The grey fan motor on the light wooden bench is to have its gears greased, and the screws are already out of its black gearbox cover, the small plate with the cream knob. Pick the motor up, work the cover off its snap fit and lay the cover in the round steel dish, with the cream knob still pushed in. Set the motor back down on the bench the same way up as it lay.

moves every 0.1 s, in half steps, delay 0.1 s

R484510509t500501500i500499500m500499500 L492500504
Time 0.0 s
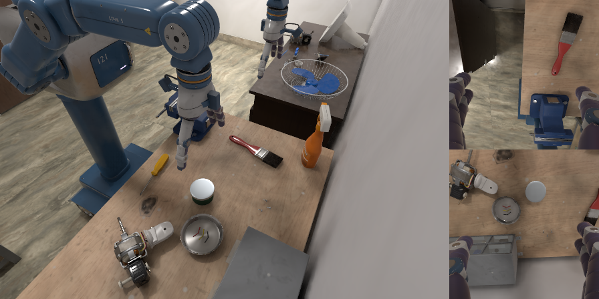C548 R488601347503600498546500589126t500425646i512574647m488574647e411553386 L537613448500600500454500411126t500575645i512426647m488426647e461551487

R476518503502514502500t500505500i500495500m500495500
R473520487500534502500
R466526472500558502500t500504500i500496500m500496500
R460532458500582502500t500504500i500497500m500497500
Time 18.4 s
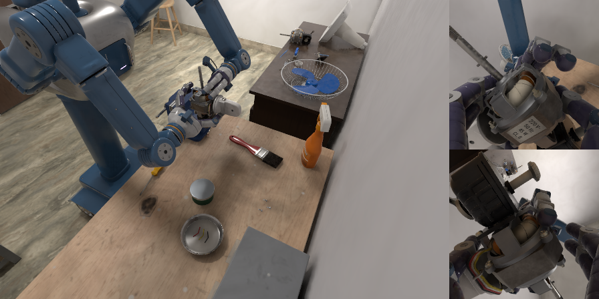C548 R486619404545500589417462541110t500433644i512560646m488561647e409556378 L484617402453501412444577531067t500546645i512464646m488459647e459553481

Rt500506501
Rt500510502
hold
hold
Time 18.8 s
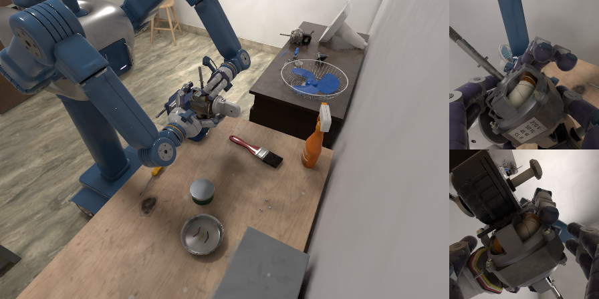C548 R486619404545500589417462541111t500433645i512561647m488561647e409556378 L484616402453501412444577531067t500546645i512465646m488460647e459553481

hold
Rt500501500
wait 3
R494498502
R494500502
R494500502
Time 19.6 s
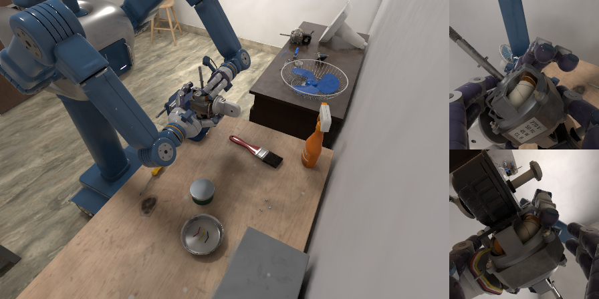C548 R486620404545500589417462541106t500438645i512561647m488561647e409556378 L484616402453501412444577531067t500546645i512465646m488460647e459553481

R494500502
R494500502
R490500493
R478498471
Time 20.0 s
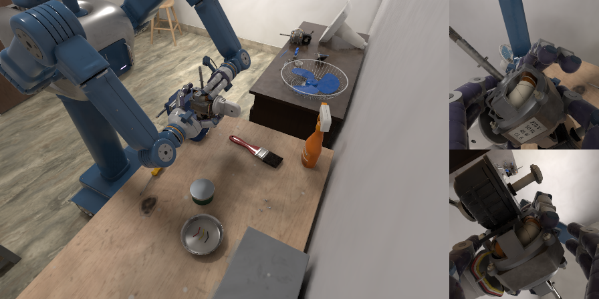C548 R486620404545500589417462541106t500438645i512561647m488561647e409557378 L484616402453501412444577531067t500546645i512465646m488460647e459553481

R469496450
R462494436
R459496438494498494500
R459496450485494489500
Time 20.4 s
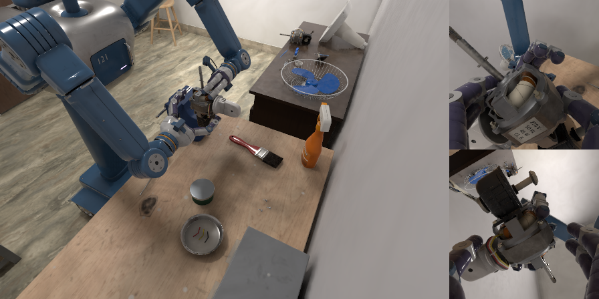C548 R481620395545500589417462541106t500438645i512561647m488561647e403558369 L484616402453501412444577531067t500546645i512465646m488460647e459553481

R460496470475488477500 L496494502506502506500
R461496488460480466500 L498496498519504515500
R464498500454476458500 L502498494535504526500
R466498504449472455500 L506500492548504537500
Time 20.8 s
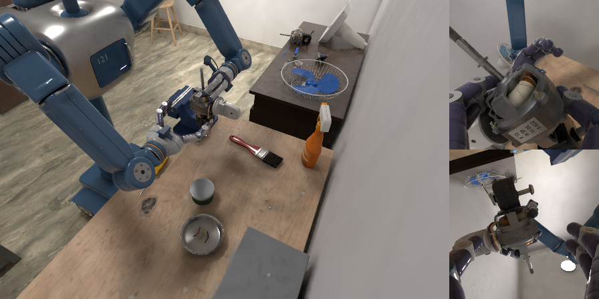C548 R473621387537509592409484539106t500438645i512561647m488561647e396557363 L484617402452504412440571537067t500546645i512465646m488460647e459553480

R466498502449468451500 L509500489556500543500
R470496498449466451500 L513502489560496543500
R482490497451466453500 L518500491562490541500
R500478502451468453500 L522498493562482539500
